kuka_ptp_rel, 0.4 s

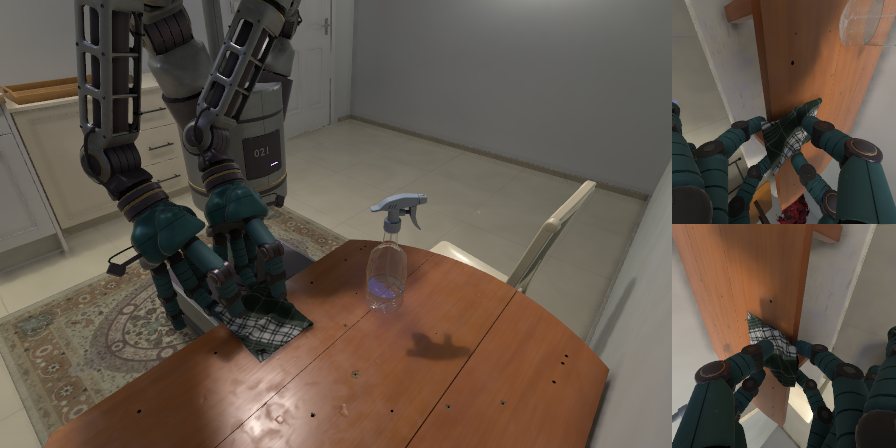R joints 10 49 -42 126 -57 -54 -162, 598 -454 815, 65 15 -75, -75 -7 -66, 33, tips 0 -32 232, 37 164 207, 0 29 235, -37 160 210. L joints -37 77 14 102 -120 53 -35, 609 -359 810, 66 -13 -74, 75 -3 67, 61, tips 0 46 232, 37 -164 206, 0 -43 235, -37 -164 207. Torso joints 120. Camera 1115 -720 1354, -56 64 -53, 74 67 2

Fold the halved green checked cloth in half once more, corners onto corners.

R: PTP_REL {A1 0.29, A2 0.07, A3 -0.13, A4 0.41, A5 0.02, A6 -0.49, A7 -0.51}
R: GRIP(18.2)
R: SET_thumb({thumb_x 0.0, thumb_y 5.8, thumb_z 0.0})
R: SET_middle({middle_x 0.0, middle_y -6.0, middle_z 0.0})
L: PTP_REL {A1 -0.24, A2 -0.44, A3 0.15, A4 0.45, A5 0.36, A6 0.15, A7 0.01}
L: GRIP(48.8)
L: SET_thumb({thumb_x 0.0, thumb_y -7.6, thumb_z 0.1})
L: SET_middle({middle_x 0.0, middle_y 6.5, middle_z 0.1})
